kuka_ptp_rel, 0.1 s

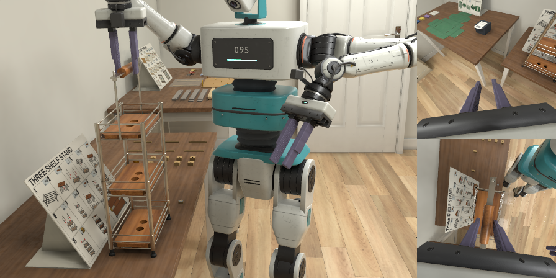R joints -38 147 58 83 -48 100 21, 445 -223 522, -6 -2 -100, -34 94 0, 38. L joints 115 77 -119 133 68 -49 37, 472 233 322, 57 -29 -77, -46 -89 0, 32. Torso joints 403. Base. Camera 1500 556 729, -85 -43 -31, -44 90 -4

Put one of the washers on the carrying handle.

R: PTP_REL {A1 -0.65, A2 -0.09, A3 1.92, A4 -1.23, A5 -0.68, A6 1.79, A7 0.20}
